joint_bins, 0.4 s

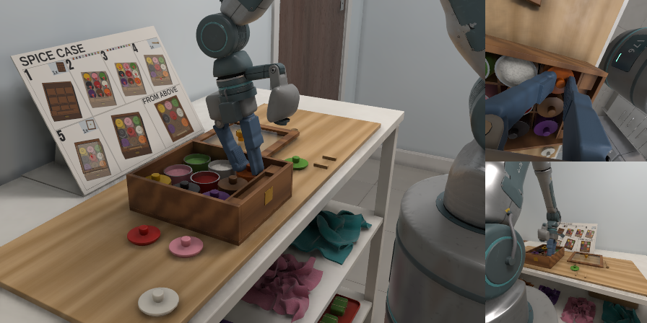R joints -23 25 116 3 54 -82, 406 170 877, -25 -6 -97, -94 -22 26, 19. Torso joints 107. Base. Camera -175 806 1270, 63 -66 -41, -72 -69 0

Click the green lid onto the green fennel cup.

137 110 126 117 148 100 68 128 128 128 128
